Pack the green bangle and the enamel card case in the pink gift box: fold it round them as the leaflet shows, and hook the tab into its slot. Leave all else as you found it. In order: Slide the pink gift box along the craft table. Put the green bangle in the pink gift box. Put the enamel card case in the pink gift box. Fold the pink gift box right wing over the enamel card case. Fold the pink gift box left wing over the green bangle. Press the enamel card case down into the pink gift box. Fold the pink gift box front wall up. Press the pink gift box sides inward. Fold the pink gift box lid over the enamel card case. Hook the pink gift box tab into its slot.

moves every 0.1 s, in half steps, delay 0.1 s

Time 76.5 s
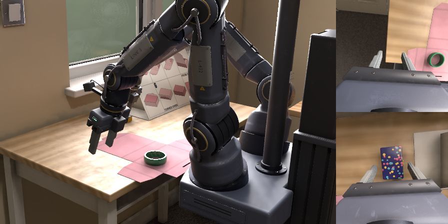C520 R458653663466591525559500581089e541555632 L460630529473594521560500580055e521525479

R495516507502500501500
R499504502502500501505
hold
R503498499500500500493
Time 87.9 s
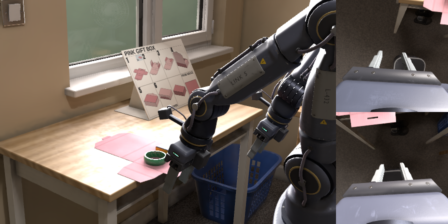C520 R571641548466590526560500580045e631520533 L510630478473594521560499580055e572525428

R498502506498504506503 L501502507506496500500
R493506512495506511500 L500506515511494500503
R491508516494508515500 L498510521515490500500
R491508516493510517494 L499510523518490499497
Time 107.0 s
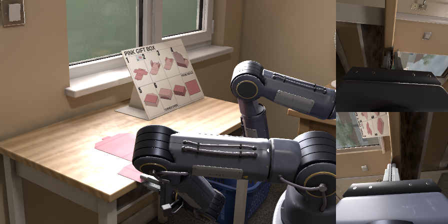C520 R535658605420500560500600500001e563585551 L488659540419500559499400499013e500602465

hold
L503498499499500502497
hold
hold
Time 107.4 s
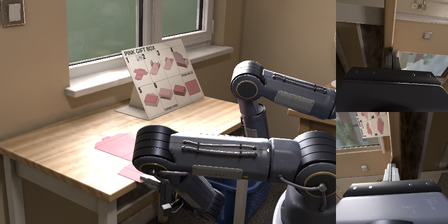C520 R535658605420500560500600500001e563585551 L489659540419500559500400500001e500602465

Le499510493
L502500501e498530469
Le498550447
Le500562435
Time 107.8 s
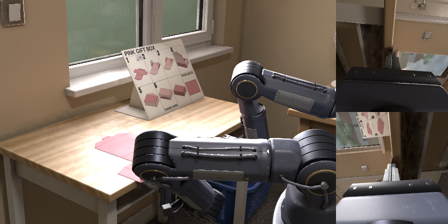C520 R535658605420500560500600500001e563585551 L489659540419499559500400499001e499605462

Le506564438
Le511566442
R501496498503500497500 L501498498497500503500e510544461
R501492498509500493500 L503494499491500505500
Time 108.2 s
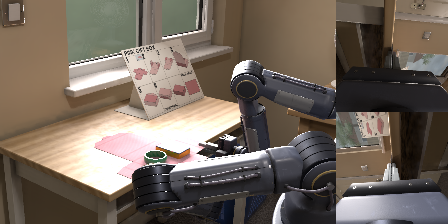C520 R535658605420500560500600501001e563585551 L489659540419500559500400500001e500617450

R501486498515500489500 L502486501485500511500
R501482498519500486500 L503480503481500516500
R501478498525500482500 L505476504475500520500
R500476496530500480500 L505474504471500523500
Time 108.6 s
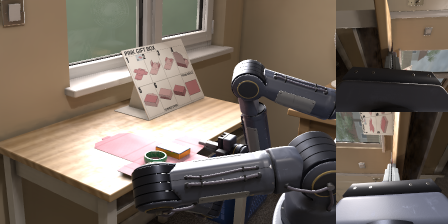C520 R535656605420500560509599512001e563584548 L489657540419500559508401511001e500616449

R498476495531500478500e497492454 L506474507469500524500
R497478492531500478500 L506476507469498522500
R497478492531500478500 L508476507471498523500
R497478490531500478500 L508478507471500523500
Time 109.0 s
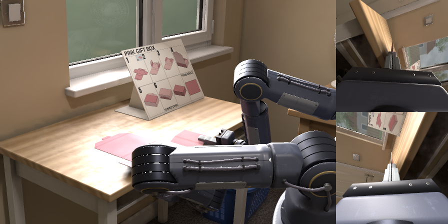C520 R534651604420500560524591533001e563582539 L489652541419500559524408532001e499608454

R496480490528500479500 L509478510471500523500
R494480489530500480500 L511478511471500523500
R494482489530500480500e504500452 L513478512471498523500
R495480487528500479500 L513480512471500523500
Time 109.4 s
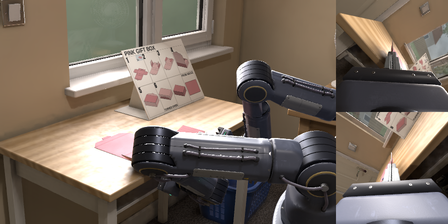C520 R533648601420499560537578551001e563581531 L491648543419499559537422550001e499600460

R493480486529500477500 L512482513469500522500
R490480487531500478500 L511482515469500522500
R491486485531500478500 L513484516471500523500
R491486485530500480500e506510453 L513484516471500523500
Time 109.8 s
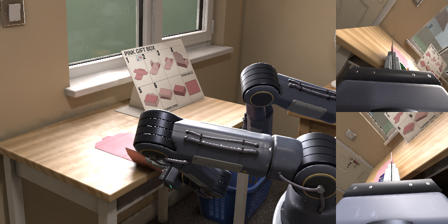C520 R531644599420500560548558565001e565580522 L493645546420500559548441565001e501594466

R492486484528500479500 L515486517471500523500
R490488483528500479500 L515488517472500521500
R490492483528500479500 L513490516472500521500
R490492483530500480500 L513490516471500523500e511484532
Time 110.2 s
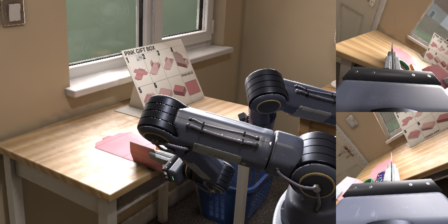C520 R529642596420500560556536575001e567582512 L495642549420500560556463575001e503588474

R490492483530500480500e510520454 L515492517471500523500
R488494482528500479500 L515496517472500521500
R488496482528500479500 L515498517471500523500
R490496483530500480500 L517496518471500523500
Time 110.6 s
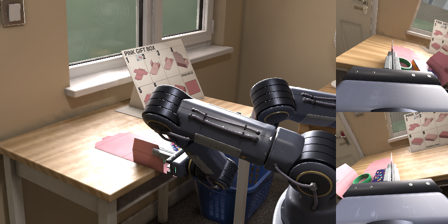C520 R526641592420500560559510580001e569585503 L498642552420500560559489580001e505585480

R491498485527500481500 L515496517475500520500
R493498486522500483500 L514498514479500515500
R494498489516500487500 L511498511484500513500
R495498491513500490500e508518481 L508498507487500510500
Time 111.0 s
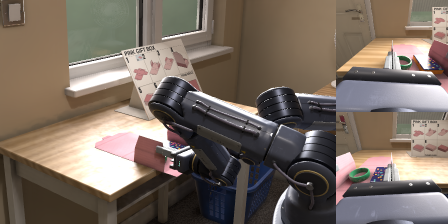C520 R524641589420500560559488580001e572588496 L500641555420500560559511580001e509582487

R498500495509500495500 L505498504493500508500
L504498502
hold
L504498502500500500500
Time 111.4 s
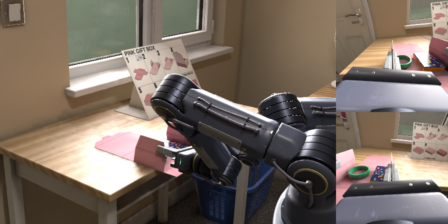C520 R523641588420499560559482579001e573591493 L500641556420499560559517579001e510581490

hold
hold
Re492476525
Re485448552
R502498501e481434572
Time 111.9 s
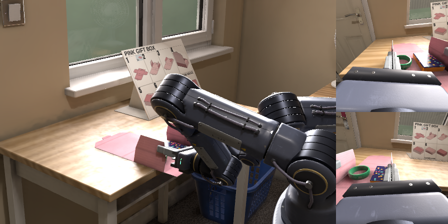C520 R523641588420500559559482579001e572589494 L501641556420499560559517579001e510581490

R502498501e485436580
Re488442582
Re492448583
Re495462565
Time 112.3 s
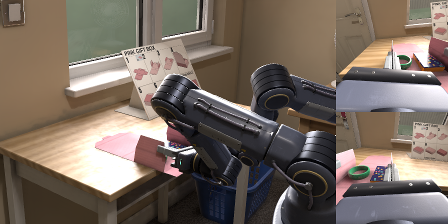C520 R523641588420500560559482579001e569576510 L501642556420500560559517579001e510581490

hold
hold
hold
Re500494515
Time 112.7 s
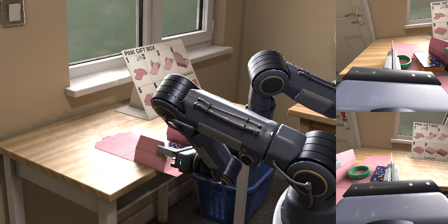C520 R523641588420500560559482579001e569571518 L501641556420500560559517579001e510581490

Re500480548
Re502470574
Re504468590
Re508474592
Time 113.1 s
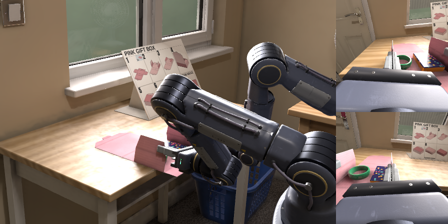C520 R523641588420500560559482579001e569568526 L501641556420500560559517579001e510581490

Re510480586
hold
Re502496522
R501498498
